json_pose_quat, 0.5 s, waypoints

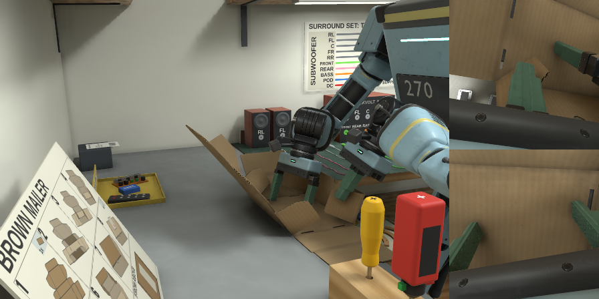R 408 -124 837, 33 11 -94, 32 -95 0, 110. L 333 2 893, 48 -15 -86, 5 -98 20, 0. Base. Camera 819 807 1230, -25 -94 -24, -96 26 -3
{"right": {"position": [0.408, -0.124, 0.837], "rotation": [0.029, -0.971, -0.161, -0.174], "gripper": 0.110}, "left": {"position": [0.333, 0.002, 0.893], "rotation": [0.092, 0.964, 0.052, 0.246], "gripper": 0.000}, "base": [0.000, 0.000, 0.000]}

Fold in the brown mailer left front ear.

{"right": {"position": [0.407, -0.124, 0.829], "rotation": [0.027, -0.972, -0.161, -0.171]}, "left": {"position": [0.333, 0.028, 0.895], "rotation": [0.058, 0.965, 0.043, 0.252]}}
